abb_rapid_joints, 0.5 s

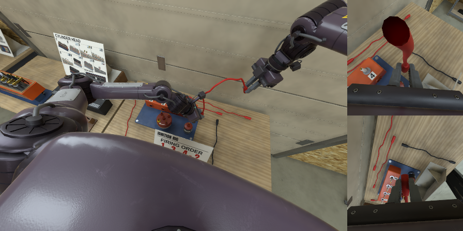R joints 109 23 -120 67 -70 38 14, 591 -144 1206, -9 23 -97, -85 -52 -4, 16. L joints 51 47 -78 115 -38 -30 77, 459 10 1073, 39 -51 -77, -79 -61 0, 16. Torso joints 944. Base. Camera 118 25 1637, 44 18 -88, 38 -93 0
T_ROB_R: MoveAbsJ [109.3,23.3,-119.6,67.0,-70.4,38.1,13.8], vmax, fine, tool0;
T_ROB_R: g_MoveTo 15.5;
T_ROB_L: MoveAbsJ [51.4,46.9,-78.2,115.2,-37.9,-30.1,76.9], vmax, fine, tool0;
T_ROB_L: g_MoveTo 15.5;
Set_torso [944.5];
Set_base [0.0,0.0,0.0];

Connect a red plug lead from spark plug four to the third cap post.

T_ROB_R: MoveAbsJ [98.4,23.5,-110.6,65.7,-63.6,35.8,26.3], vmax, fine, tool0;
T_ROB_R: g_MoveTo 0.8;
T_ROB_L: MoveAbsJ [48.8,57.3,-76.8,118.3,-34.7,-25.2,73.9], vmax, fine, tool0;
T_ROB_L: g_MoveTo 0.5;
